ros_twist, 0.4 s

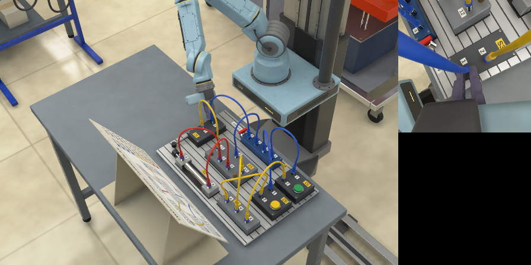R 454 116 75, 20 61 -77, 95 -31 0, 9. Base. Camera 1201 1160 1398, -37 -56 -74, -80 60 -5

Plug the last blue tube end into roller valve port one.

twist: {linear: {x: -0.002, y: -0.003, z: 0.005}, angular: {x: -0.01, y: 0.00, z: 0.00}}
gripper: {position: 0.024}
cmd_vel: {linear: {x: 0.000, y: 0.000}, angular: {z: 0.000}}
